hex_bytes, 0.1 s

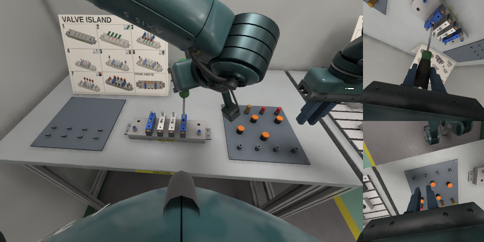R 305 276 255, 0 100 0, -100 0 6, 15. L 8 213 326, -30 64 71, -92 2 -40, 32. Base. Head 0 48. Camera 427, 0 74 67, 100 0 0

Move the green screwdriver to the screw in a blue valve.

800800800800800800DC58018008008037E67F1D5C800800800800800
